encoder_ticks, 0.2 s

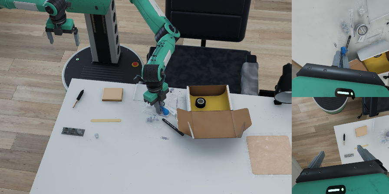R joints 110 9 -85 78 -72 102 -108, 577 48 335, 0 0 -100, 0 100 0, 110. L joints 73 39 -44 56 49 -104 58, 759 502 150, 11 14 -98, -82 58 0, 7. Torso joints 504. Camera 1870 673 1585, -63 -13 -77, -16 99 -4
3303,2147,1084,2938,1230,3207,823,110,2880,2492,1545,2685,2603,865,2708,7,504

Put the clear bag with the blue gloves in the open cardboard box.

3303,2147,1085,2938,1230,3208,823,110,2857,2553,1560,2724,2635,872,2611,5,504
